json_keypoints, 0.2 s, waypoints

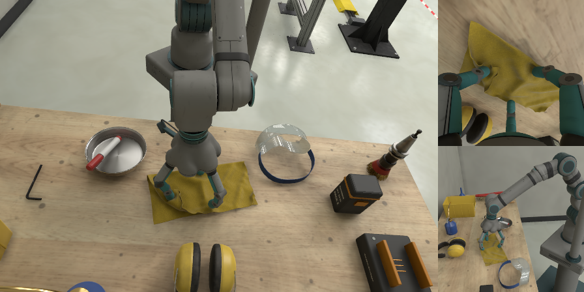R 389 430 25, 2 15 -99, -89 44 6, 101, tips 0 -61 179, 52 30 179, -52 30 179. Camera 666 662 654, -52 -36 -78, -70 70 15
{"arm": {"points": [386.8, 411.1, 143.3, 442.8, 402.7, 21.4, 334.5, 456.5, 28.1], "thumb": [0.0, -61.0, 179.4], "index": [51.8, 30.5, 178.7], "middle": [-51.9, 30.0, 179.3]}}

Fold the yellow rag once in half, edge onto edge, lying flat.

{"arm": {"points": [388.6, 413.0, 141.9, 453.7, 402.1, 19.8, 327.9, 462.1, 27.1], "thumb": [0.0, -69.2, 178.8], "index": [62.4, 35.7, 178.6], "middle": [-59.8, 34.7, 178.7]}}
